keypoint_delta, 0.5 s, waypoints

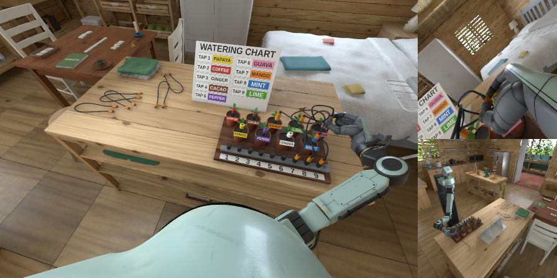R 478 484 479, -64 23 73, 75 0 66, 1, tips 23 41 129, 24 67 131, 8 54 74, -14 52 67. Base. Camera 1455, 0 79 61, 100 0 0

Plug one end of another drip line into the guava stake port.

R500507498502492505495491500t502511495i502489494m500500500r500500500
